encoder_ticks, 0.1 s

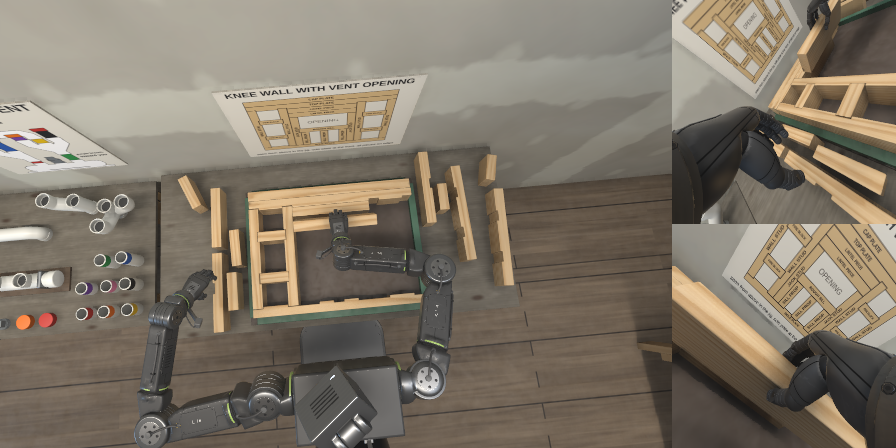R joints 75 24 -91 103 21 -78 86, 576 -10 180, 28 1 -96, 96 3 28, 32, tips 11 16 104, 18 60 105, 3 60 105, -11 60 103, -24 60 92. L joints 111 107 -106 119 98 -61 -19, 384 422 249, 0 -1 -100, -88 48 0, 48, tips 13 -9 104, 18 -70 105, 3 -69 105, -10 -70 102, -23 -72 92. Torso joints 738. Base. Camera 307 3 1460, 20 -1 -98, -9 -100 0
2905,2322,1008,3224,2292,1159,3029,32,11,16,104,18,60,105,3,60,105,-11,60,103,-24,60,92,3306,3268,846,3400,3166,1354,1834,48,13,-9,104,18,-70,105,3,-69,105,-10,-70,102,-23,-72,92,738,0,0,2048

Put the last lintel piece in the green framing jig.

2883,2324,999,3221,2264,1170,3044,17,13,53,89,17,40,99,4,49,102,-10,55,101,-23,58,92,3306,3268,846,3400,3165,1354,1835,48,13,-9,104,17,-70,105,3,-70,105,-10,-71,102,-23,-71,92,738,0,0,2048
